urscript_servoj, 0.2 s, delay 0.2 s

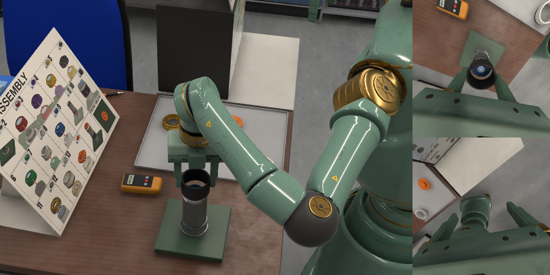R joints 125 44 -81 129 -106 122 -134, 380 -158 263, 0 0 -100, 0 -100 0, 110. L joints 140 103 -109 121 142 -135 16, 353 487 172, 0 0 -100, -82 -58 0, 59. Torso joints 194. Base. Camera -87 1172 1032, 39 -63 -67, -84 -54 3
servoj([2.1857, 0.7758, -1.4178, 2.2502, -1.8526, 2.1224, -2.3461]) # right
rq_move(0) # right
servoj([2.4414, 1.8034, -1.9031, 2.1202, 2.4774, -2.3647, 0.2708]) # left
rq_move(119) # left
set_torso([0.194])
set_base([0.000, 0.000, 0.0000])

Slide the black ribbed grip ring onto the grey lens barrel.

servoj([2.4390, 1.8117, -1.9155, 2.1260, 2.4531, -2.3442, 0.2608]) # left
rq_move(128) # left
set_base([0.000, 0.000, -0.0001])
